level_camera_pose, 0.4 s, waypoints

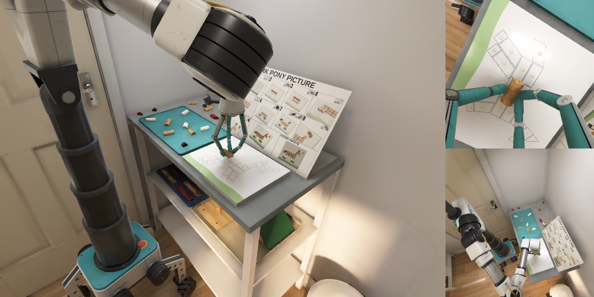R 27 473 715, 0 100 1, 78 0 62, 13, tips 0 -29 199, 4 1 200, -5 1 200. Base. Camera 532, 0 55 84, 100 0 0
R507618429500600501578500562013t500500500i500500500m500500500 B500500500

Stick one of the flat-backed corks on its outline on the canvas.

R507620427500600500578500562000t500504499i493497498m507498498
